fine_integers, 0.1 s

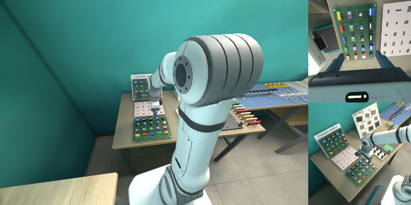R 442 -5 973, 1 1 -100, 98 -18 1, 90. Camera 3 126 1470, 71 -21 -67, -29 -96 0
44181,-505,97260,24086,20116,186,9045

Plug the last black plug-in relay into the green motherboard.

43594,-1123,98101,24108,20130,40,9045
